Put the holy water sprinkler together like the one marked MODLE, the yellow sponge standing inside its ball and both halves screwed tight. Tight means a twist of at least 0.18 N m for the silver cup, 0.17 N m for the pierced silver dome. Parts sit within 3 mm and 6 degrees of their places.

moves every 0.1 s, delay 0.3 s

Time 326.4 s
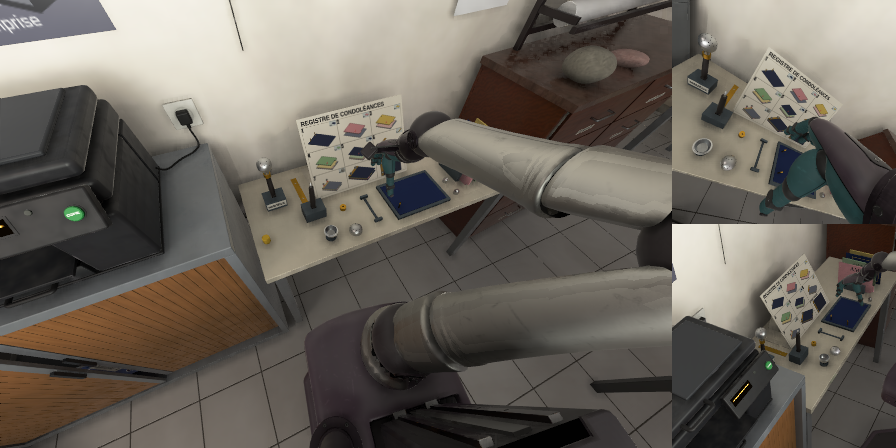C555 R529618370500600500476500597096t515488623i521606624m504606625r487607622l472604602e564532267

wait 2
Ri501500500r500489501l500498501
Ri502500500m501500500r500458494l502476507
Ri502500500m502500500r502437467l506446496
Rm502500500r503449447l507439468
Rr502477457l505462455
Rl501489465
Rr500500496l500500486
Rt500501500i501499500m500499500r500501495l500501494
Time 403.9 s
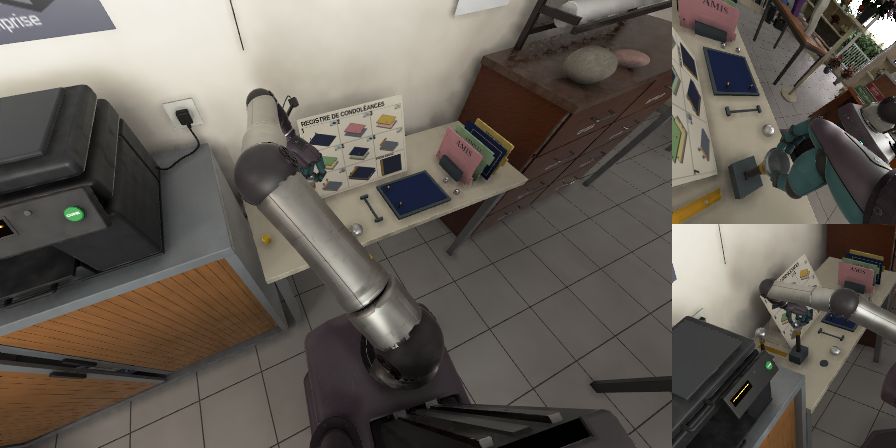C555 R478639393500600500588500453030t515525624i523568625m506573625r490542556l478542551e473568320

hold
hold
Rr499501500
Rt501508498i500499499m500495498r499500501l500500501
Rt500496500i500508500m500504499r500500504l501498505
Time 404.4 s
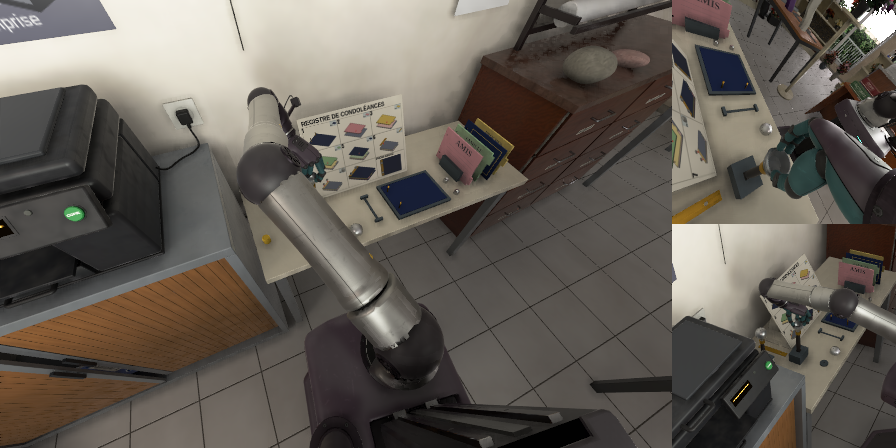C555 R478639393500600500588500452031t515525624i523569625m506573625r490543556l478542551e473568320

Rt500485501i500515501m500511500r500498508l501497506
Rt500482501i500516501m500513500r500499505l501498506
R501500499t500483500
Rt500488499m500504500r500500502l500500503
Rt500497500
Rt500502500r500500502
hold
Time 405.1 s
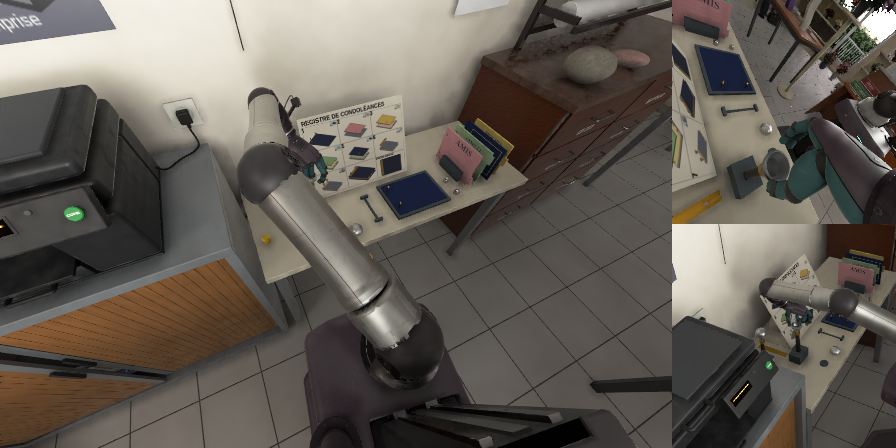C555 R478639393500600500588500452063t515507624i523585625m506586625r490541563l479539558e473568320

Rr500499501
hold
hold
R501499499500489500500
R501499499500477500500
R501500499500460501500
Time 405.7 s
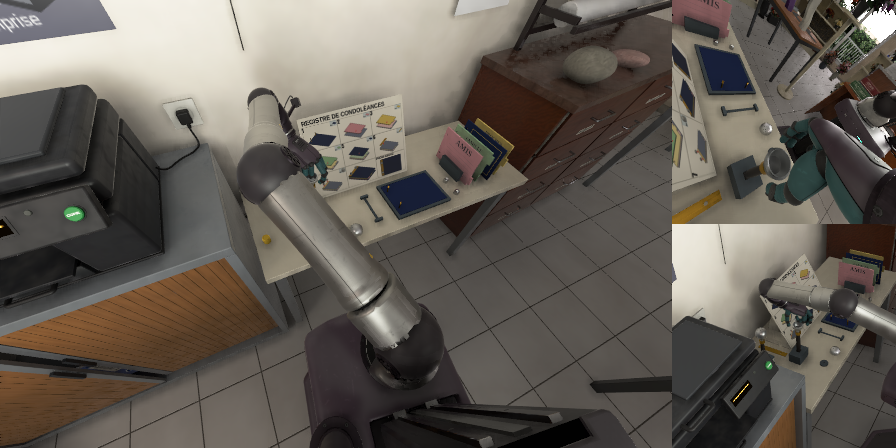C555 R478639393500600500588500452063t515507624i523585625m506586625r490540566l478539560e473568320

R501500500501449501500
R500500500501441500500
R499499499501438499500
R499500499501437499500
R500500499501437500500
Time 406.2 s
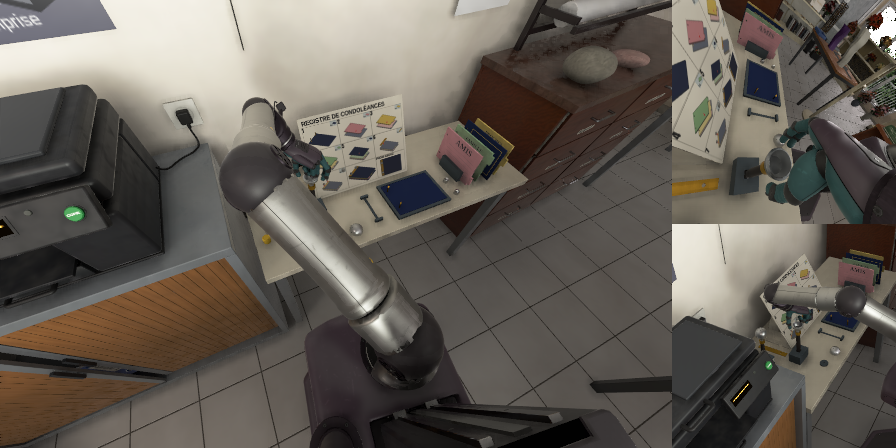C555 R479639393499600500600501509063t515507624i523585625m506586625r490540566l478539560e472557307

R500500499501437500500
R499500498501438500500
R499500498501443500500
R500500499501449500500
R501499499501454501500
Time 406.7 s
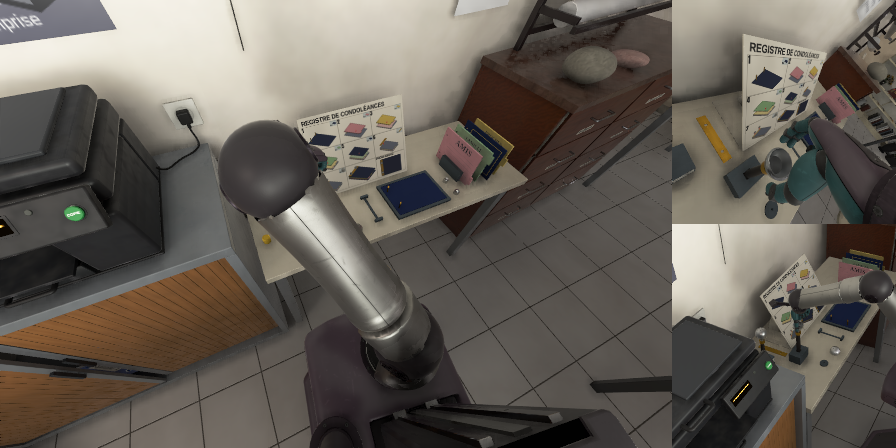C555 R478640394500600499550501587063t515507624i523585625m506586625r490540566l478539560e486540296

R501499499500458501500e557488519
R501498499500462501500
R501498500501464501500e557498523
R501498500501464501500e559502525
R501499500501463501500e559508526
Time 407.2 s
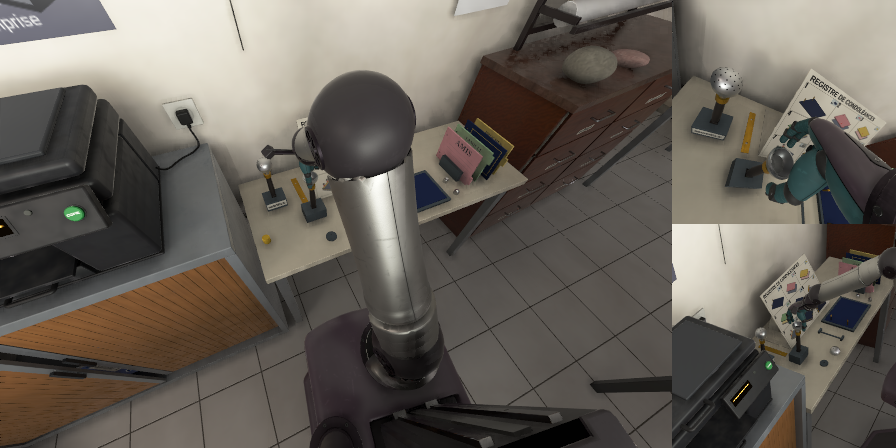C555 R477640394501600499481501598063t515507624i523585625m506586625r490540566l478539560e509533302

R501499499500462501500
R501499499500458501500
R502498499499450502500e565531538
R502497500499443502500
R502497500500439502500
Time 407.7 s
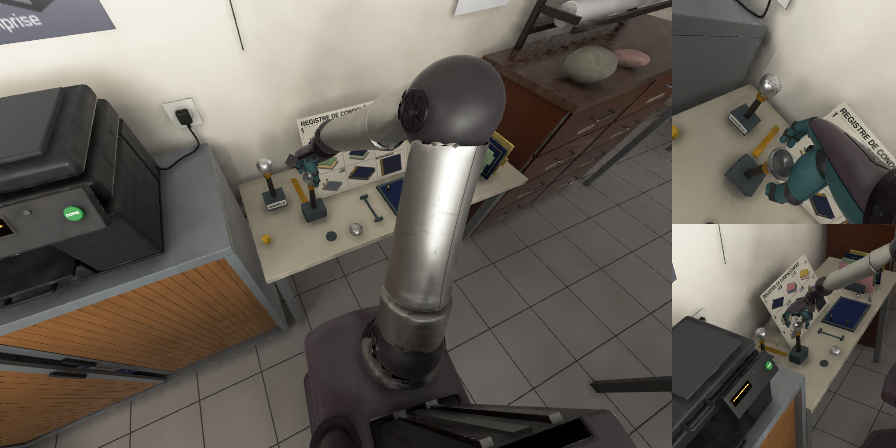C555 R477641393502600500431501572063t515507624i523585625m506586625r490540566l478539560e534537314

R502498500500437502500
R503499499499437501500
R503500499499443501500
R503500499499454500500
R502499499499469500500
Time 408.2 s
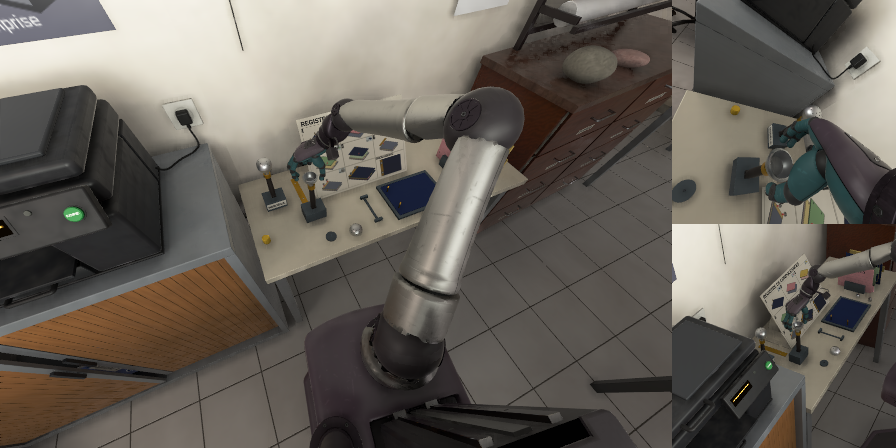C556 R478644392500600501401501486063t515508624i523585625m506586625r490540566l478539560e554559333

R502499499499483500500
R501499499
hold
hold
hold
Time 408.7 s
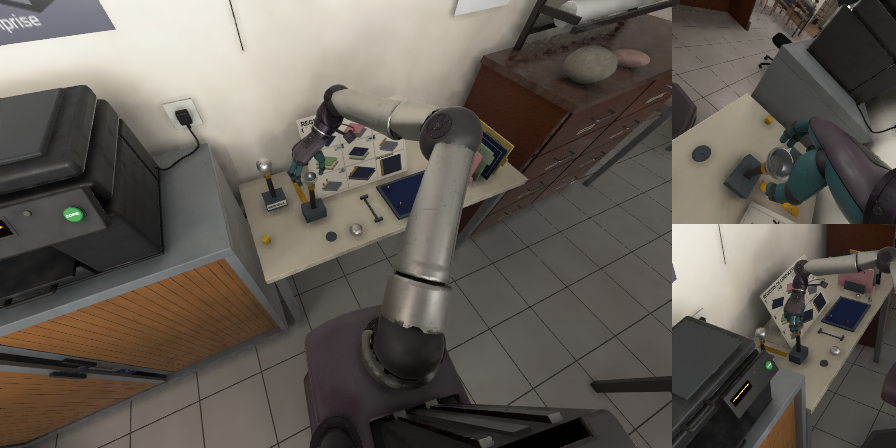C555 R477640393500600500416500446063t515508624i523585625m506586625r490540566l478539560e547566341

hold
hold
R500499499
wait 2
R500501499t500506500i500495500m500495500
R499503499
Rt500506500i500495500m500495500
R500502499t500505500i500495500m500495500
R501500499i500495500m500495500
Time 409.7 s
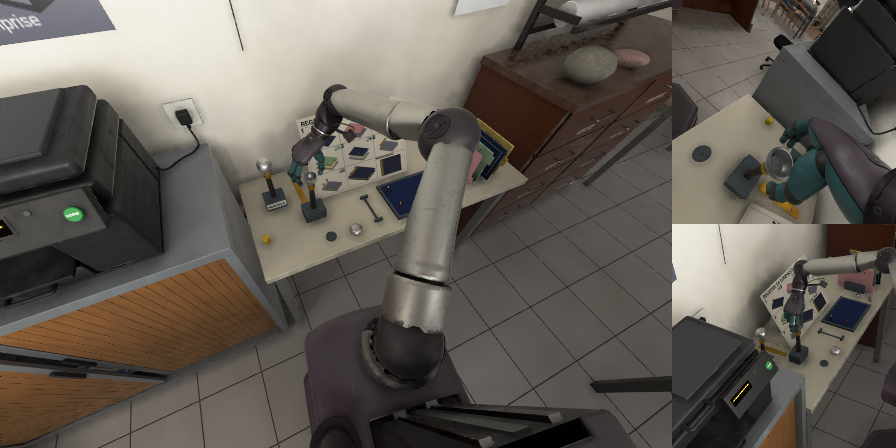C555 R477641393500600500416500446055t515512624i523582625m506582625r490540566l478539560e547566341

Rt500504500i500495500m500495500
Rt500504500i500495500m500495500
Rt500504500i500495500m500495500
Rt500499500i500495500m500501500
Rt500505500i500499500m500499500
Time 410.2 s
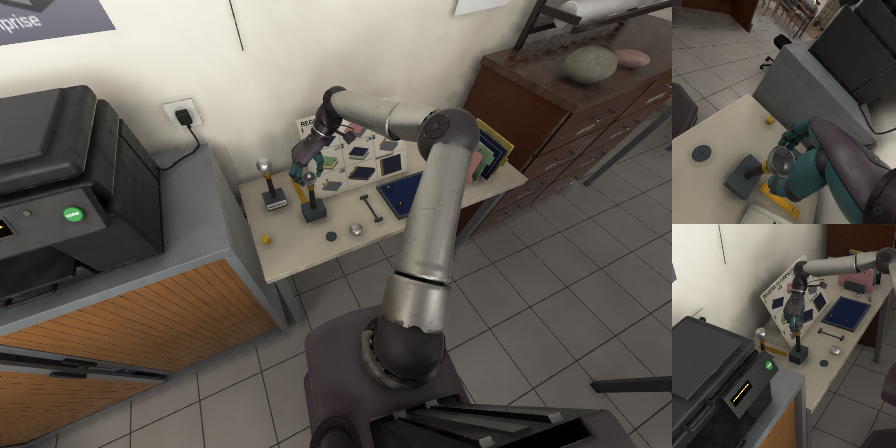C555 R477642393500600500416500446043t515517624i523575625m506575625r490540566l478539560e547567341

Rt501515498i500496499m500495499r500501498l501501498
Rt502524495i499492498m500490497r500500497
Ri499489498m500489497r500500497l501500497
Rt501523494i499487497m499487496r500500497l501500497
Rt501522495r500500497
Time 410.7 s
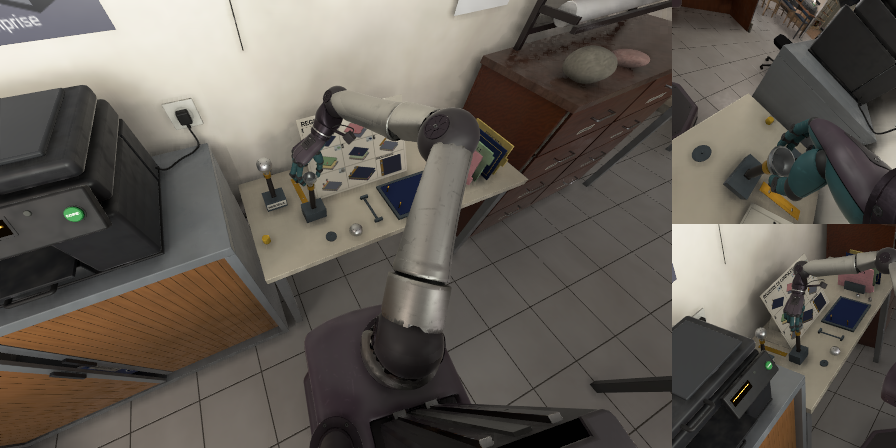C555 R477642393500600500416500446039t515519624i524573625m506575625r490541564l479540558e547567341

Rr500500497l500500498
Rr500500497l500500498
hold
Rr500501497l500501498
R500499499500502500500
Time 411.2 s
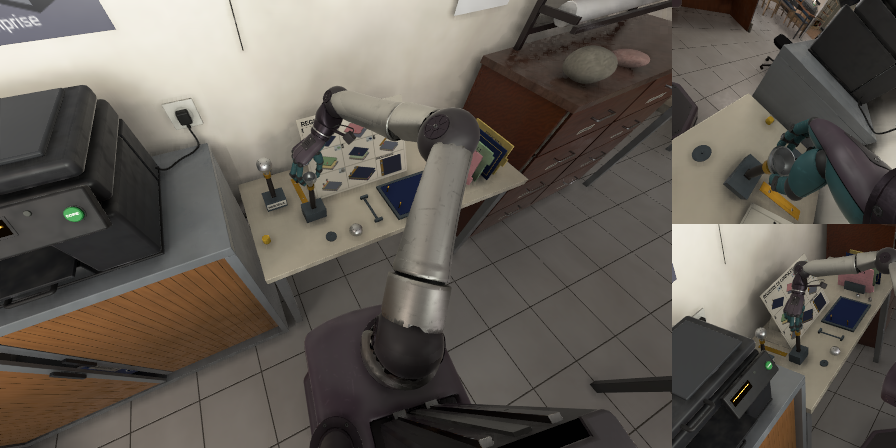C555 R477642393500600500416500446038t515520624i524572625m506574625r490540559l479540554e547567341

R500498499500509500500
R500498499500518500500r500501499l500501499
R500498499500525500500
R500498499500527500500
R500498499500527500500m500488497r499501499l500501499
R500498499500527501500
